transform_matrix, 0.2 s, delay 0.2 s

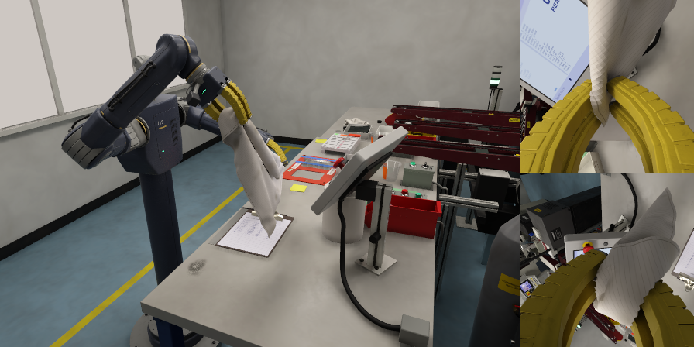R 648 -483 1427, 65 17 -74, -76 20 -62, 1. L 675 -169 1191, 87 -31 -39, -50 -53 -68, 1. Camera 974 -1339 1661, -29 88 -38, 95 31 -3
right matrix: -0.039 -0.757 0.652 0.648 -0.965 0.199 0.173 -0.483 -0.261 -0.622 -0.738 1.427; gripper: 0.001
left matrix: -0.002 -0.500 0.866 0.675 -0.787 -0.534 -0.310 -0.169 0.618 -0.682 -0.392 1.191; gripper: 0.001

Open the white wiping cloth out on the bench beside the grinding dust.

right matrix: -0.104 -0.778 0.620 0.648 -0.940 0.280 0.195 -0.529 -0.325 -0.562 -0.760 1.350; gripper: 0.000
left matrix: -0.030 -0.595 0.803 0.688 -0.918 -0.301 -0.257 -0.168 0.394 -0.746 -0.537 1.199
